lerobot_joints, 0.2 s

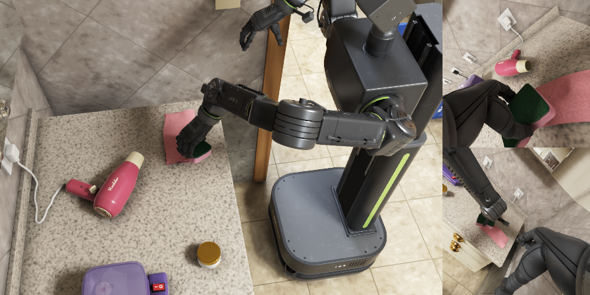R joints -5 147 57 130 -59 66 -102, 337 -86 302, 0 0 -100, 100 0 0, 81, tips 13 -10 103, 18 89 104, 3 90 105, -11 90 102, -24 88 86. L joints 122 14 -128 100 79 -67 110, 555 60 80, -1 0 -100, -91 -41 1, 47, tips 14 -7 105, 17 -68 106, 4 -66 105, -11 -63 103, -24 -63 91. Torso joints 648. Camera 582 814 1128, -8 -57 -82, -99 15 0
{"right_j1.pos": -4.6, "right_j2.pos": 146.8, "right_j3.pos": 56.9, "right_j4.pos": 129.8, "right_j5.pos": -59.0, "right_j6.pos": 65.6, "right_j7.pos": -102.2, "right_grip.pos": 100, "right_thumb_x.pos": 12.5, "right_thumb_y.pos": -10.3, "right_thumb_z.pos": 103.3, "right_index_x.pos": 17.8, "right_index_y.pos": 89.0, "right_index_z.pos": 104.3, "right_middle_x.pos": 3.3, "right_middle_y.pos": 89.6, "right_middle_z.pos": 105.3, "right_ring_x.pos": -10.6, "right_ring_y.pos": 89.9, "right_ring_z.pos": 102.2, "right_little_x.pos": -23.7, "right_little_y.pos": 87.8, "right_little_z.pos": 85.8, "left_j1.pos": 121.7, "left_j2.pos": 13.8, "left_j3.pos": -127.7, "left_j4.pos": 99.9, "left_j5.pos": 79.4, "left_j6.pos": -67.4, "left_j7.pos": 110.1, "left_grip.pos": 59, "left_thumb_x.pos": 13.9, "left_thumb_y.pos": -6.8, "left_thumb_z.pos": 104.9, "left_index_x.pos": 17.5, "left_index_y.pos": -68.0, "left_index_z.pos": 105.5, "left_middle_x.pos": 3.6, "left_middle_y.pos": -65.7, "left_middle_z.pos": 105.2, "left_ring_x.pos": -11.2, "left_ring_y.pos": -63.2, "left_ring_z.pos": 102.5, "left_little_x.pos": -23.6, "left_little_y.pos": -62.7, "left_little_z.pos": 91.5, "t1.pos": 647.8}

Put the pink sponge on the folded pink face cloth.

{"right_j1.pos": -4.6, "right_j2.pos": 146.7, "right_j3.pos": 56.9, "right_j4.pos": 129.9, "right_j5.pos": -59.1, "right_j6.pos": 65.5, "right_j7.pos": -102.1, "right_grip.pos": 100, "right_thumb_x.pos": 12.5, "right_thumb_y.pos": -10.3, "right_thumb_z.pos": 103.3, "right_index_x.pos": 17.8, "right_index_y.pos": 89.0, "right_index_z.pos": 104.3, "right_middle_x.pos": 3.3, "right_middle_y.pos": 89.6, "right_middle_z.pos": 105.3, "right_ring_x.pos": -10.6, "right_ring_y.pos": 89.9, "right_ring_z.pos": 102.2, "right_little_x.pos": -23.7, "right_little_y.pos": 87.8, "right_little_z.pos": 85.8, "left_j1.pos": 116.1, "left_j2.pos": 9.5, "left_j3.pos": -121.9, "left_j4.pos": 92.7, "left_j5.pos": 76.3, "left_j6.pos": -64.9, "left_j7.pos": 100.4, "left_grip.pos": 40, "left_thumb_x.pos": 12.9, "left_thumb_y.pos": -12.6, "left_thumb_z.pos": 104.9, "left_index_x.pos": 17.6, "left_index_y.pos": -65.6, "left_index_z.pos": 105.3, "left_middle_x.pos": 3.8, "left_middle_y.pos": -63.7, "left_middle_z.pos": 104.2, "left_ring_x.pos": -10.9, "left_ring_y.pos": -61.0, "left_ring_z.pos": 102.1, "left_little_x.pos": -23.4, "left_little_y.pos": -62.8, "left_little_z.pos": 91.5, "t1.pos": 648.3}
